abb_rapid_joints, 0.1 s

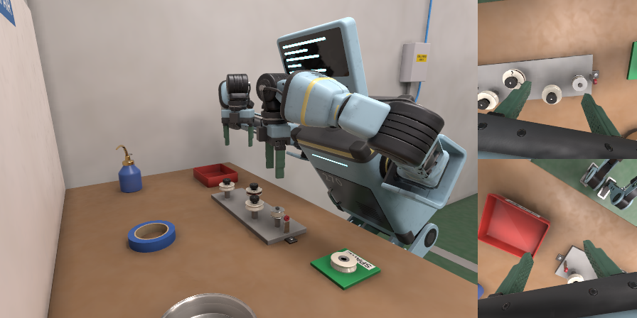R joints 145 45 -69 112 -63 115 -150, 425 -214 1012, 0 0 -100, -71 70 0, 80. L joints 153 28 -84 99 116 -103 61, 464 102 1002, 0 0 -100, 25 97 0, 80. Torso joints 251. Base. Camera 843 721 1223, -39 -88 -26, -91 41 -3
T_ROB_R: MoveAbsJ [144.8,45.4,-69.1,111.6,-63.2,115.3,-150.4], vmax, fine, tool0;
T_ROB_R: g_MoveTo 80.0;
T_ROB_L: MoveAbsJ [152.7,27.9,-84.1,99.2,116.5,-103.5,60.9], vmax, fine, tool0;
T_ROB_L: g_MoveTo 80.0;
Set_torso [250.7];
Set_base [0.0,0.0,0.0];

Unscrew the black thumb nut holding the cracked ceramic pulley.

T_ROB_L: MoveAbsJ [151.8,26.4,-83.9,98.7,115.7,-103.1,58.7], vmax, fine, tool0;
T_ROB_L: g_MoveTo 69.0;
Set_base [-0.1,0.0,0.0];
